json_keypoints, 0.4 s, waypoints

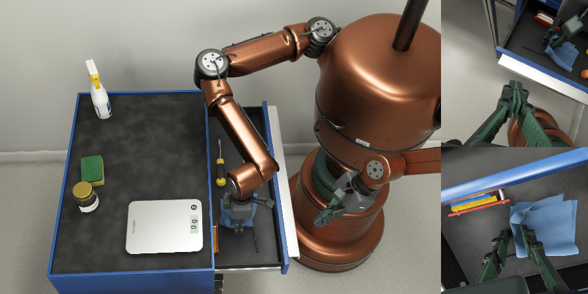R 627 -91 25, 0 0 -100, -71 -70 0, 28. L 515 116 163, 36 -25 -90, -57 -82 0, 0. Camera 1183 295 1369, -45 -38 -81, -67 74 2
{"right": {"points": [627.0, -90.9, 144.8, 644.0, -74.4, 24.7, 609.7, -108.4, 24.9]}, "left": {"points": [472.4, 145.2, 271.2, 509.8, 107.3, 163.2, 521.1, 123.7, 163.2]}}

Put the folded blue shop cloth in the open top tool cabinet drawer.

{"right": {"points": [623.7, -97.7, 292.1, 641.1, -81.1, 172.0, 606.8, -115.1, 172.1]}, "left": {"points": [472.4, 145.2, 271.2, 509.7, 107.2, 163.2, 521.1, 123.7, 163.2]}}
